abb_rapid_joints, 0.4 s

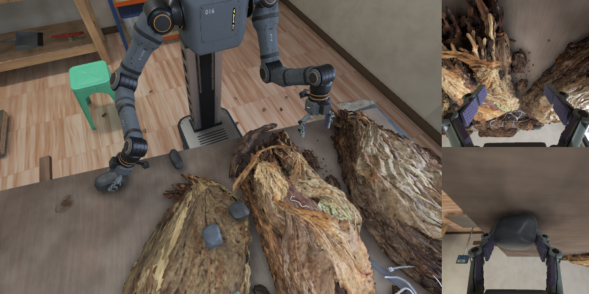R joints 1 42 89 3 -93 94, 415 -585 21, -6 -64 -77, 100 -10 0, 68. L joints 28 0 102 -1 -108 0, 591 216 161, 37 0 -93, 0 100 0, 106. Torso joints 647. Camera 955 -349 896, -50 22 -84, 39 92 2
T_ROB_R: MoveAbsJ [0.6,42.5,89.3,2.7,-93.1,94.1], vmax, fine, tool0;
T_ROB_R: g_MoveTo 67.6;
T_ROB_L: MoveAbsJ [28.3,-0.4,102.0,-0.5,-108.5,-0.2], vmax, fine, tool0;
T_ROB_L: g_MoveTo 106.0;
Set_torso [647.4];

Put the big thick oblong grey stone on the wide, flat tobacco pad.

T_ROB_R: MoveAbsJ [0.2,51.9,97.9,12.3,-101.2,96.1], vmax, fine, tool0;
T_ROB_R: g_MoveTo 51.1;
T_ROB_L: MoveAbsJ [28.2,-0.2,102.2,-0.4,-108.5,-0.1], vmax, fine, tool0;
